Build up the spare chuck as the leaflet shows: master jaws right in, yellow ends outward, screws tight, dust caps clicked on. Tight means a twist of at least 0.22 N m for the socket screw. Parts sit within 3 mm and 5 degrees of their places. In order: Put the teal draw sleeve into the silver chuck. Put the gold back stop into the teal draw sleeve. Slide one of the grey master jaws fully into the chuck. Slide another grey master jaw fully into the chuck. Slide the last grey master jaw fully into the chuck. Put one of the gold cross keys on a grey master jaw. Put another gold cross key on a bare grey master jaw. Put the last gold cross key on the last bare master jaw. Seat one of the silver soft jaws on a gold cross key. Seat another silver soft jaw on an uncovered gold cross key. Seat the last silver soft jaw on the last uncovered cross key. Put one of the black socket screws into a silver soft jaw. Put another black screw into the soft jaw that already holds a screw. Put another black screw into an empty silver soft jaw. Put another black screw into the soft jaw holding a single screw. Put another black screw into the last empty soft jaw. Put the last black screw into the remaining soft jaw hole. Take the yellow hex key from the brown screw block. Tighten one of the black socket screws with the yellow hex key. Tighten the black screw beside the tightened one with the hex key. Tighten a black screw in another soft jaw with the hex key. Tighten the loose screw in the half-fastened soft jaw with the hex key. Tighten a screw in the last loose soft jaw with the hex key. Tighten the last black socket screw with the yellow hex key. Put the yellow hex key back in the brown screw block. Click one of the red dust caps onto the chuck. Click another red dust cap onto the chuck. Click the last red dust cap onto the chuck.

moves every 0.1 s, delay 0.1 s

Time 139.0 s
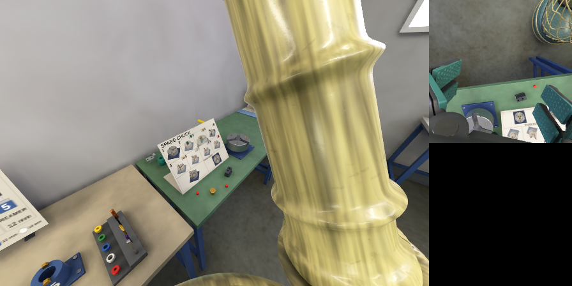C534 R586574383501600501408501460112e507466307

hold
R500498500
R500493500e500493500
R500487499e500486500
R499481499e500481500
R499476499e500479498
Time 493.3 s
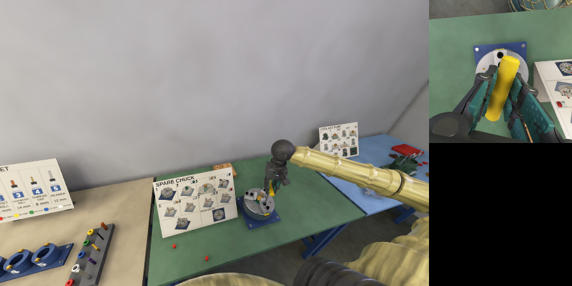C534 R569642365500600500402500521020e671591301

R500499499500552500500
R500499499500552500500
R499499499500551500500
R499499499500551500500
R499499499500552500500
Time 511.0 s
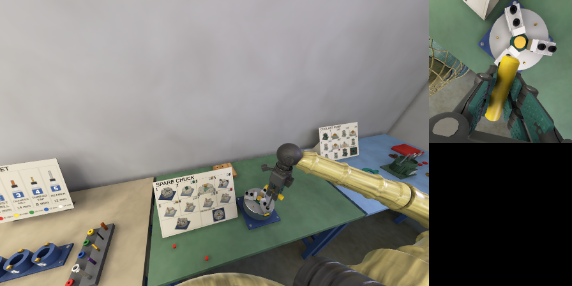C534 R571641357499600500583501556020e672599293

R498499500500551499500
R499499500500552500500
R499499500500552500500
R498499500500552500500
R498499500500552499500
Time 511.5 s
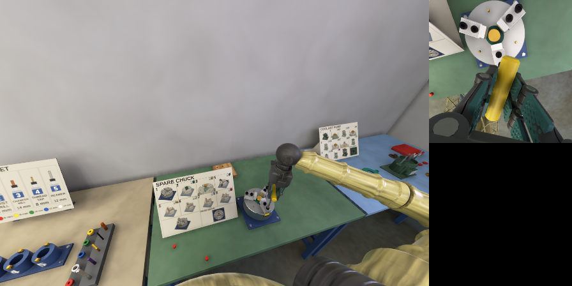C534 R570642357499600500593501463020e672599294

R498499500500552499500
R499499501500552500500
R499499501500551500500
R499499501500551500500e499505501
R499499501500551500500
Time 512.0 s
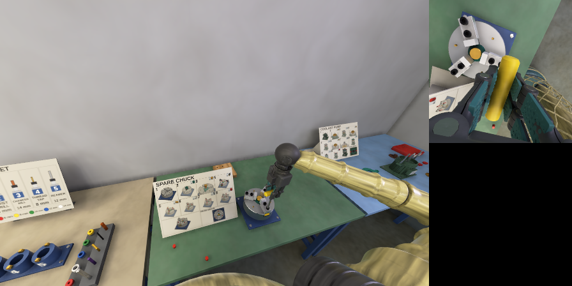C534 R570642358500600500522500402020e672598295

R499498500500533500500
R499495499500508501500
R499493499500492501500
R499495499500476500500
R500498499500459500500
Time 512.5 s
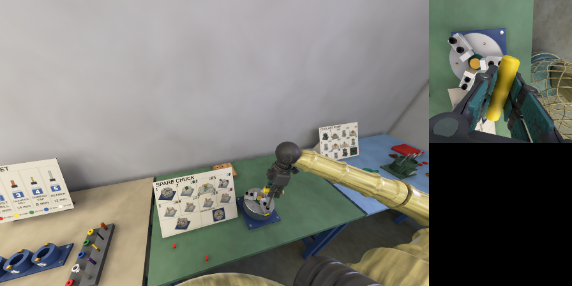C534 R570640358500600500494500400020e671600295

R500499498500451500500
R500499498501449500500
R500500498501449500500
R499500499500449500500
R500499499500449500500
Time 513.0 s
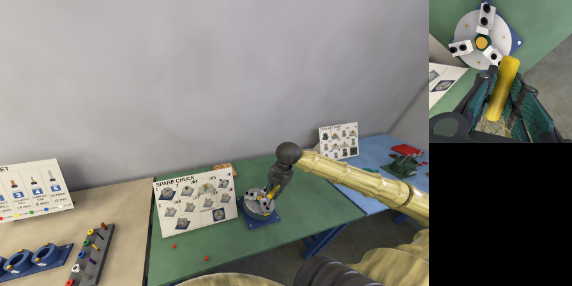C534 R570640357500600500576500435020e672599295

R500499499500448500500
R501499499500448500500
R501499500500449500500
R500500500500449501500
R500500500500448501500
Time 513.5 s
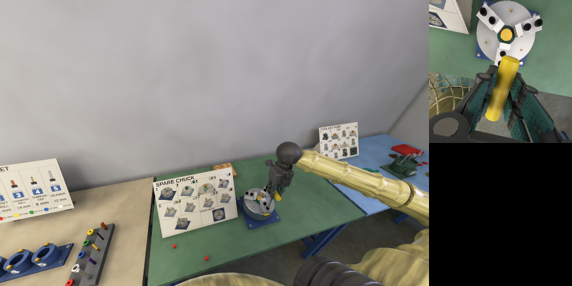C534 R571640357500600500597500525020e672599295

R501499500501448500500
R501499500501449500500
R500499500500449500500
R500499500500449500500
R500499501500448500500
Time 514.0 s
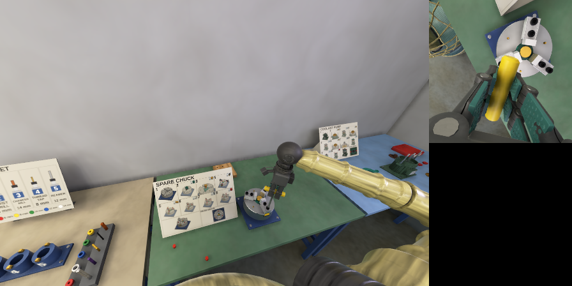C534 R571640357500600500534500594020e672598294

R499499501500448500500
R499499501500449500500
R499500501501449500500
R499500500501448500500
R499499500500448500500
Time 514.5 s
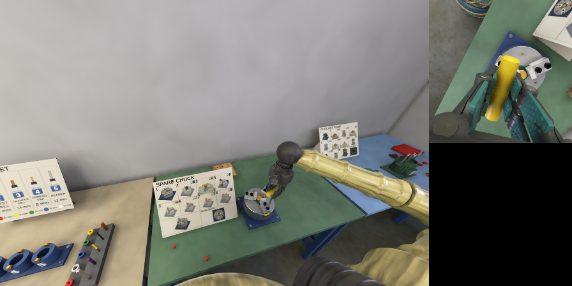C534 R571640358500600500450500587020e672597294

R499499500500449500500
R498499501500449500500
R498499500500448500500
R498499500500448500500
R498499500500449500500
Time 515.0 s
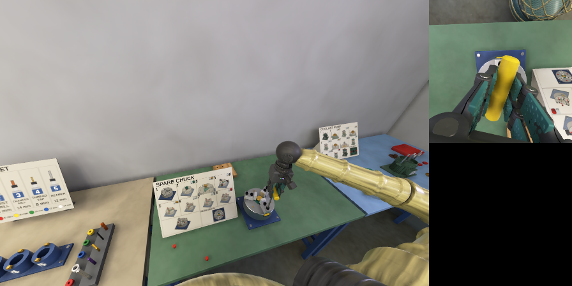C534 R571640358500600500400500498020e672596295

R499499500500460500500
R499499499500480500500
hold
hold
hold
R500500500
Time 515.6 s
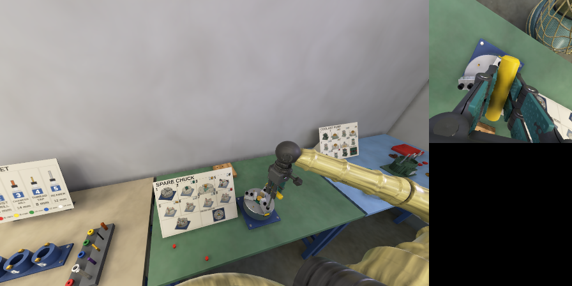C534 R571640358500600500412500453020e672595296

R500502500
R499503499500501500500
R499503499
R499503500501503500500
R500502500500508500500
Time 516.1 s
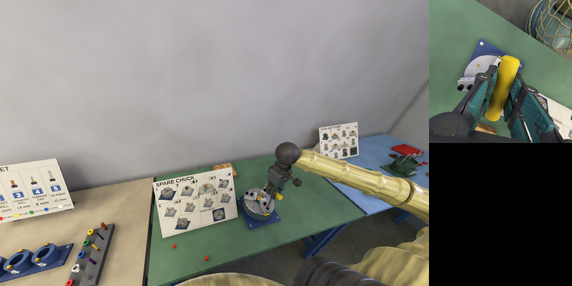C534 R571641358500600500411500454020e672595295

R500500500500520501500
R500499499500537500500e500506498
R500499499500548500500
R500499500500551500500
R500499500500551500500
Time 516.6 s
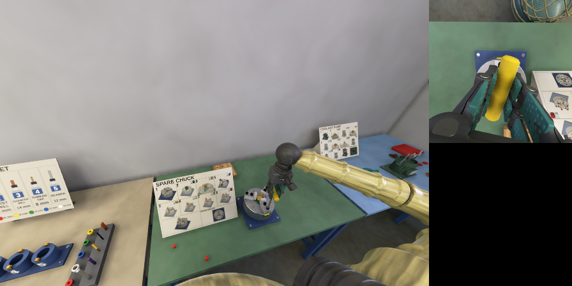C534 R571642358500600500401500513020e672597295

R500499499500552500500
R500499499500552500500
R500499499500552500500
R500499499500551500500
R499499499500551500500
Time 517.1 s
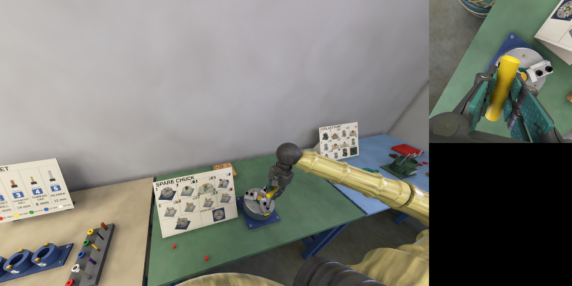C534 R571642358500600499455500589020e672598294

R499499499500552499500
R499499499500552499500
R499499499501552500500
R499499499501552500500
R499500499500552500500e498505500
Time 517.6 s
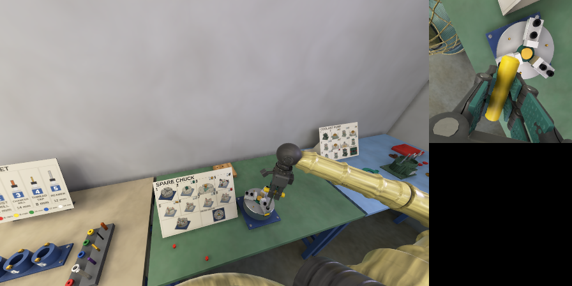C534 R571642357500600500548500588020e672598294

R498500499500551500500
R498499499500551499500
R498499500500552499500
R498500500500552500500
R498500500500552500500
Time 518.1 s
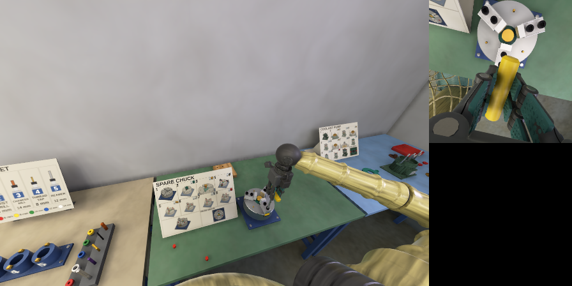C534 R571642357500600500599500510020e672599294

R498500500500552500500
R499500500500551500500
R499500500500551500500
R499500501500552500500
R499500501500552500500
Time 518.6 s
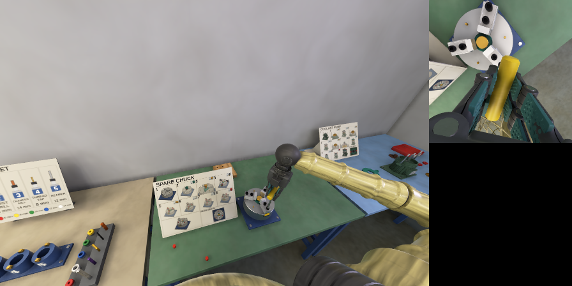C534 R570642358500600501565500424020e672599294

R499500501500552500500
R499499501500552500500
R499499501500544500500e499504501
R499497500500520500500
R499494500500499501500
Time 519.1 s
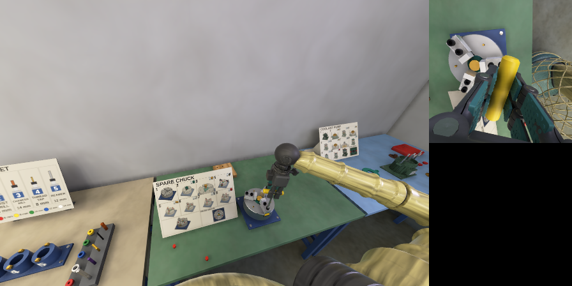C534 R570642358500600500483500401020e671599295

R499493499500484501500
R499496498501467500500
R499499498501454500500
R500499498500449500500
R500499499500449500500
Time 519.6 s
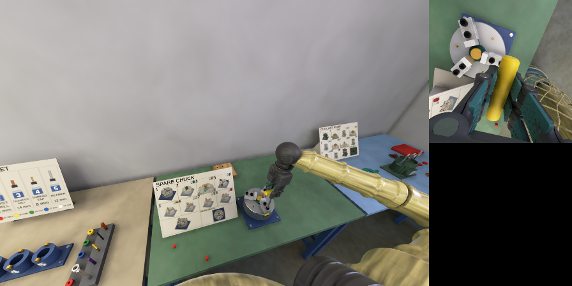C534 R570640358500600500537500407020e672600295

R500500499500449500500
R500500499500449500500
R500499499501448500500
R500499499501448500500
R501499499500449500500
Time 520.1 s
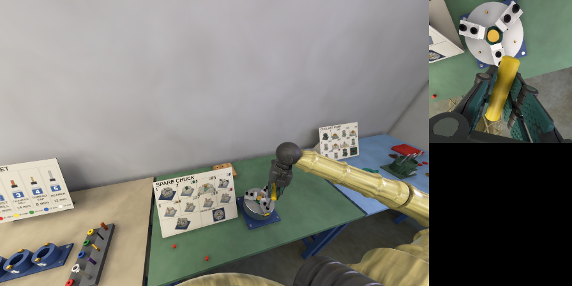C534 R570640357500600500597500478020e672599295

R501499499500449500500
R501500500500449500500
R500500500500448500500
R500499500500448500500
R500499500501449500500
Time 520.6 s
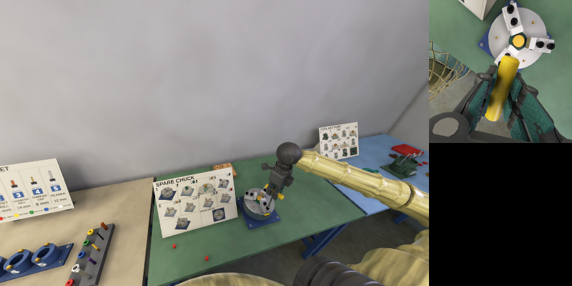C534 R571640357500600500574500568020e672599294

R500499500501449501500
R500499500500448500500
R500499501500448500500
R500499502500449500500
R499500501500449500500e499501502
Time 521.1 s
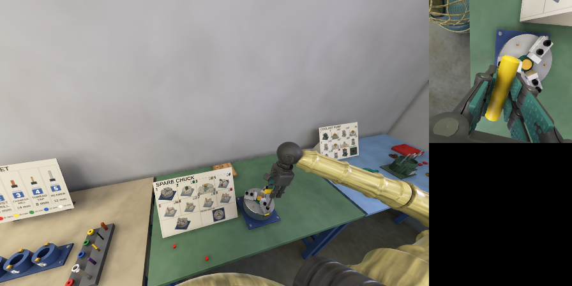C534 R571640358500600500486500599020e672598294

R499499500500448500500
R499499501501448500500
R499499501501449500500
R498499500500449500500
R498499500500448500500
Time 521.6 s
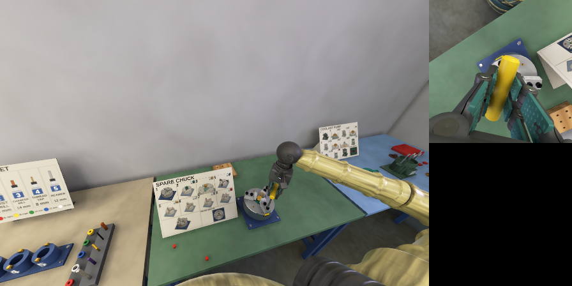C534 R571640358500600500415500553020e672598294

R498500500500448500500
R498500500500449500500
R499499499500452500500
R499499499501470500500
R499499499501489500500
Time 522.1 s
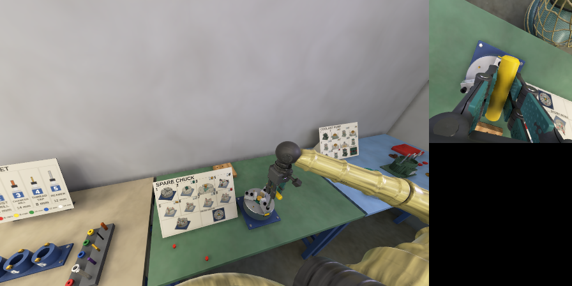C534 R571640358500600500410500457020e672596295

hold
hold
hold
R500501500
R500502500500501500500
R499503500
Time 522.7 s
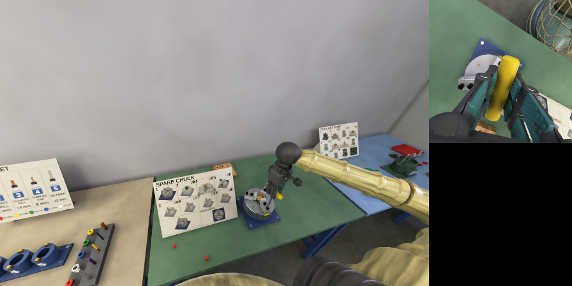C534 R571641359500600501411500454020e672597295

R499503500499501500500
R499502500500505500500
R500501500500513500500
R500500499501529500500
R500499499501544500500
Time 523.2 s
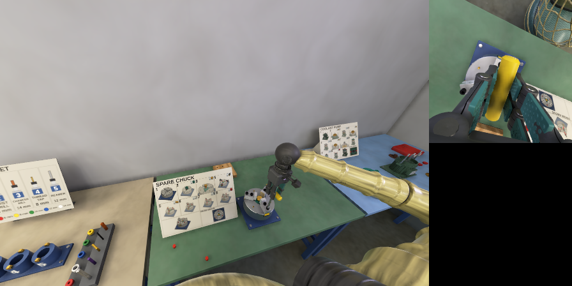C534 R571642359500600500405500468020e672596295

R500499500500550500500
R500500500500551500500
R500500500500552500500
R500500499501552500500
R500499499501552500500
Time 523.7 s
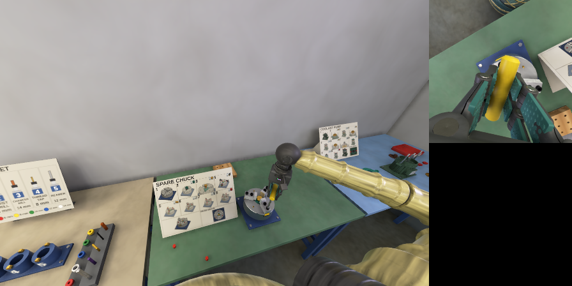C534 R571642358500600500418500558020e672597295

R500499499500552500500
R500499499500551500500e499505499
R500499499500551500500
R499499499500552500500
R499499498500552499500
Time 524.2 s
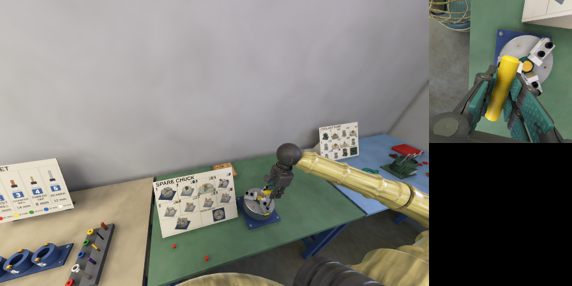C534 R571642358499600500501500600020e672599293

R498500498500552499500
R499500499500552500500
R499500499500551500500
R499500499500552500500
R498500500500552500500
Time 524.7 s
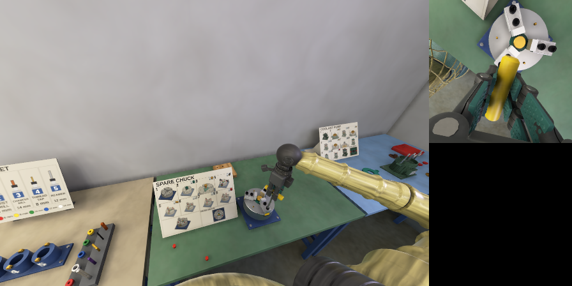C534 R571642357500600501583500555020e672600293

R498499500499552500500e498501503
R498499500499551500500
R498500500500551500500
R498500500500552500500
R499500500500552500500
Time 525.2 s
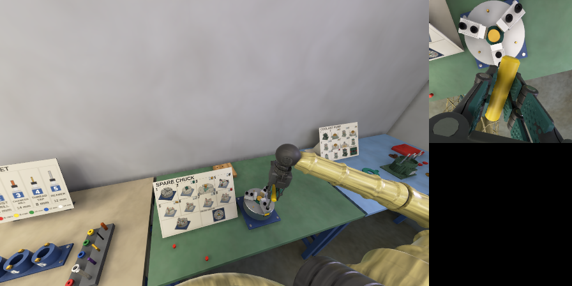C534 R570642357500600500596500472020e672600294

R499500501499552500500
R499500501499552500500
R499500500500551500500e498503501
R499499500500551500500
R499499501500551500500
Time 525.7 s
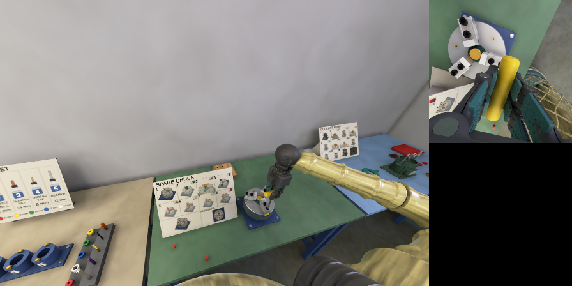C534 R570642358500600501521501402020e672601295

R499498501499533500500
R499495500500508500500
R499493499500492500500
R499494498500475500500
R499498498500459500500
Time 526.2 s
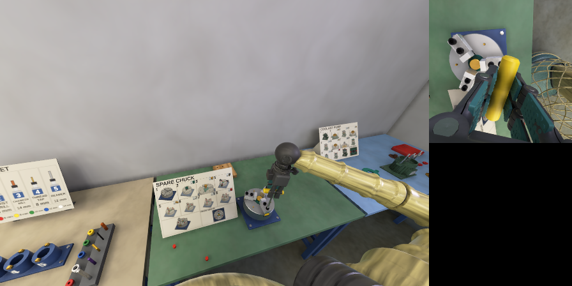C534 R570641358500600500493500400020e671600295

R500500499500451500500
R500500499500449500500
R500499498500449501500
R500499498501449501500
R500499499501449500500
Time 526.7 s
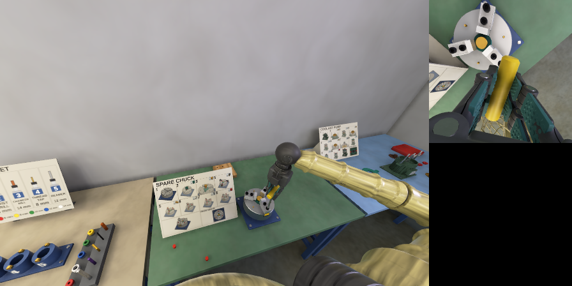C534 R570641357500600500575500434020e672600295

R500499499500449500500e500502500
R500499499500448500500
R501500500500448500500
R501500500500449500500
R500499500500449500500
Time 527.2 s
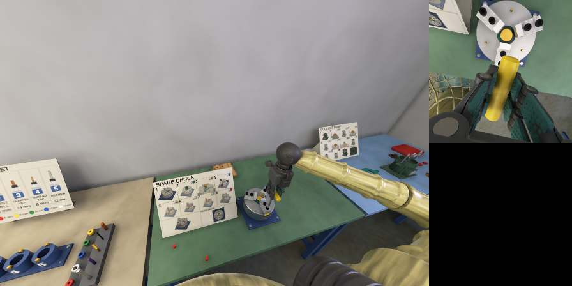C534 R571641357500600500599500516020e672600294

R500499500501448500500
R501499500501448501500
R501499500500449501500
R500499500500449500500
R499500501500448500500
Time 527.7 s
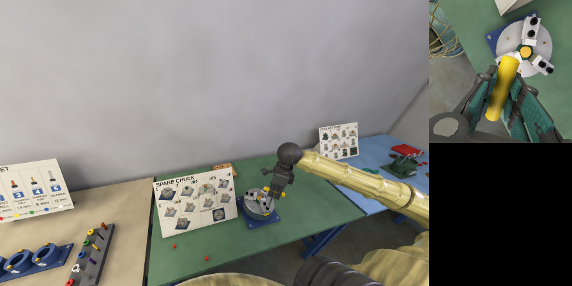C534 R571641358499600500535500594020e672600293

R499500501500448500500
R500499501501449500500
R499499500501449500500
R499499500500448500500
R499499501500448500500
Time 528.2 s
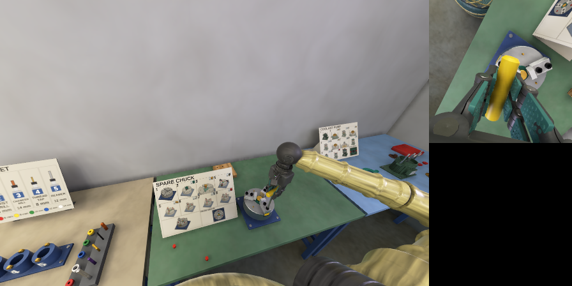C534 R571641358500600500442500582020e672599294

R499499501500449500500
R498499500500449500500e499501503
R498499500501448500500
R498500500501448500500
R498500500500449500500
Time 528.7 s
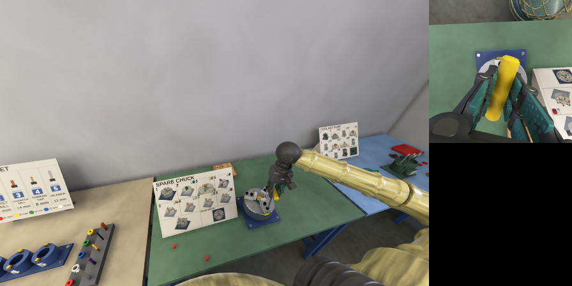C534 R571640359500600500400500498020e672598295

R498499499500460500500
R499499499500481500500
R500499499500495500500
hold
hold
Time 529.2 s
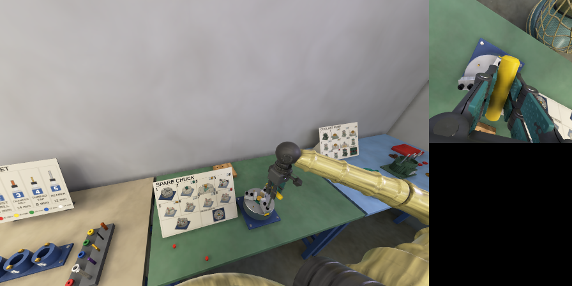C534 R571640358500600500411500454020e672597295

R499500500
R500502500500501500500
R500503500
R500503499
R499503499500503500500
R499502499500508500500
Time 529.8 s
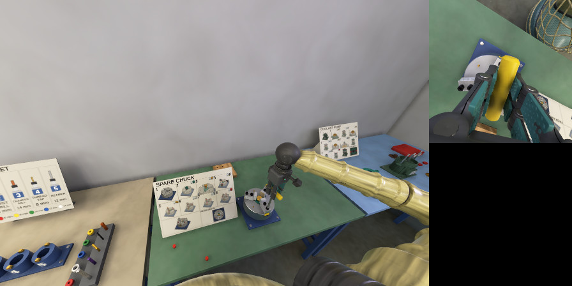C534 R571642359500600500411500454020e672598295

R500500500500520500500
R500499500500537500500
R500499500499548500500
R500499499500551499500
R501499499500551499500
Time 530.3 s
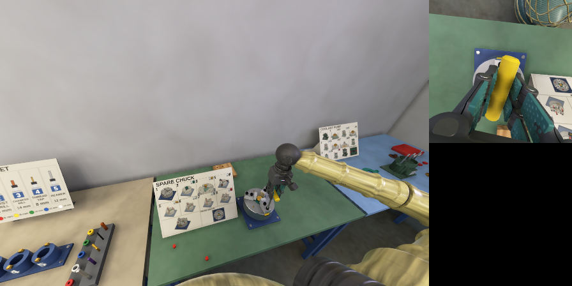C534 R571642359500600500400500494020e672598294

R501499499500551500500
R501499499500552500500
R500499499500552499500
R499499499500552499500
R499499499500552499500
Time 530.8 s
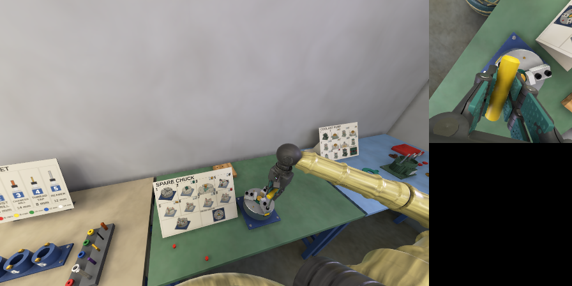C534 R571643358500600500446500584020e672599294

R499499498500551500500
R499499498500551500500e500506498
R499499498500552500500
R499499499500552500500
R498499499499552499500
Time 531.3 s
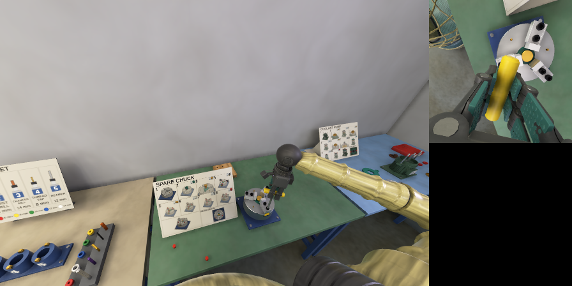C534 R571642358500600500530500595020e672601293

R498499499499552499500
R498499499500551500500
R499499499500551500500
R498499500500552500500
R498499500499546500500
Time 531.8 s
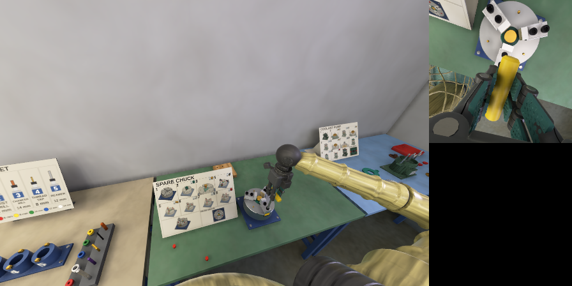C534 R571642357500600500596500529020e672601293

R498499500499536500500e499502502
R499499500500530500500
R499499500500528500500
R499499500500527500500
R499499500500527500500
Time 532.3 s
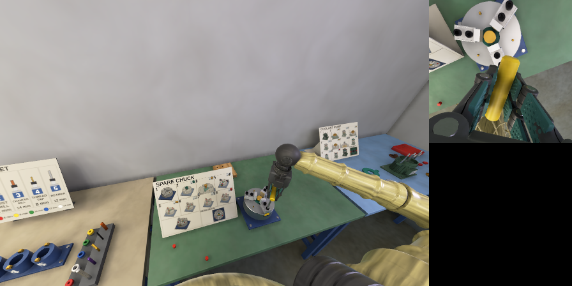C534 R570642358500600500588500453020e672601294

R499499500500528500500
R499499500500528500500
R499499499500495500500
hold
hold
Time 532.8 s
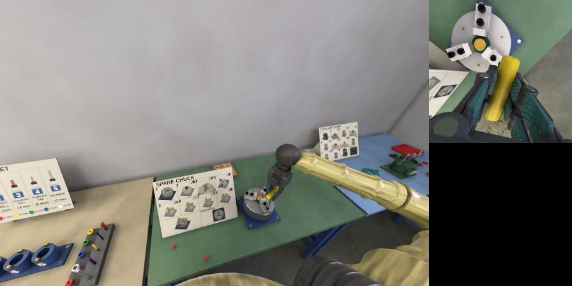C534 R570642358499600500569500427020e672601294

hold
hold
R500500500500504500500
R500500500500508500500
R499499500500509500500
